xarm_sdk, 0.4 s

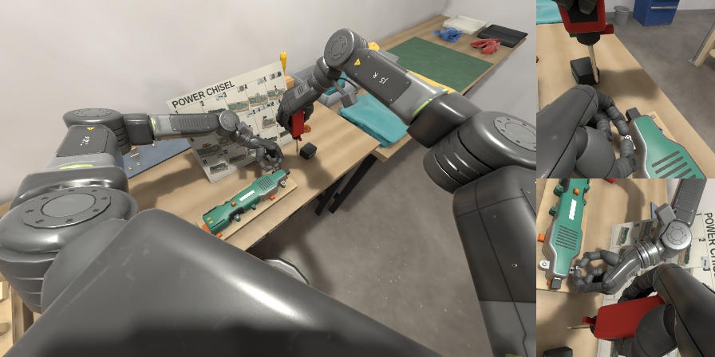R 497 151 201, 24 1 -97, -57 81 -13, 35, tips 5 20 124, 21 67 125, 4 72 126, -13 66 122, -28 63 109. L 404 177 58, -43 -53 -73, -81 58 6, 0, tips 17 -35 106, 19 -54 108, 7 -44 68, -10 -41 61, -22 -40 55. Base. Head 26 57. Camera 57 33 591, 48 23 -84, 43 -90 0
right.set_servo_cartesian([496.8, 151.2, 201.4, -172.4, 11.4, -143.3])
right.set_gripper_position(313)
right.move_thumb(4.6, 19.5, 123.8)
right.move_index(20.9, 67.5, 125.4)
right.move_middle(4.3, 72.4, 125.8)
right.move_ring(-13.2, 66.3, 121.9)
right.move_little(-27.8, 63.3, 109.3)
left.set_servo_cartesian([404.4, 177.1, 58.5, 175.4, -42.5, -122.2])
left.set_gripper_position(0)
left.move_thumb(17.2, -35.3, 106.3)
left.move_index(19.2, -54.4, 108.4)
left.move_middle(6.8, -43.7, 68.0)
left.move_ring(-10.3, -41.3, 60.6)
left.move_little(-21.8, -39.8, 55.0)
base.move(0.0, 0.0, 0.0)
head.move(25.8, 57.3)

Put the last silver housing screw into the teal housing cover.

right.set_servo_cartesian([496.8, 151.1, 202.5, -172.4, 11.5, -143.3])
right.set_gripper_position(183)
right.move_thumb(11.9, 59.4, 111.0)
right.move_index(20.2, 46.7, 118.3)
right.move_middle(4.5, 55.6, 119.8)
right.move_ring(-12.1, 61.8, 120.6)
right.move_little(-26.9, 62.9, 109.3)
left.set_servo_cartesian([402.7, 174.9, 54.7, 175.5, -42.5, -122.3])
left.move_thumb(17.5, -38.1, 105.3)
left.move_index(18.8, -52.1, 107.3)
left.move_middle(6.8, -43.7, 67.9)
left.move_ring(-10.4, -41.4, 60.4)
left.move_little(-21.5, -39.7, 54.8)
base.move(0.1, -0.1, 0.0)
